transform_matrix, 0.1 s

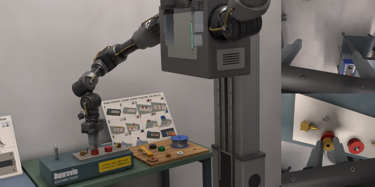R 380 -402 895, 0 0 -100, -82 -57 0, 23. L 411 481 1386, 0 0 -100, 0 100 0, 110. Base. Camera 849 1226 1417, -40 -90 -17, -91 41 -5
right matrix: 0.571 -0.821 0.000 0.380 -0.821 -0.571 0.004 -0.402 -0.003 -0.003 -1.000 0.895; gripper: 0.023
left matrix: -1.000 0.000 -0.001 0.411 0.000 1.000 0.000 0.481 0.001 0.000 -1.000 1.386; gripper: 0.110
base: 0.000 0.000 0.000

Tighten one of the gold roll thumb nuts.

right matrix: 0.105 -0.994 0.002 0.380 -0.994 -0.105 0.003 -0.401 -0.003 -0.003 -1.000 0.895; gripper: 0.000
left matrix: -1.000 0.000 -0.001 0.411 0.000 1.000 0.000 0.482 0.001 0.000 -1.000 1.386
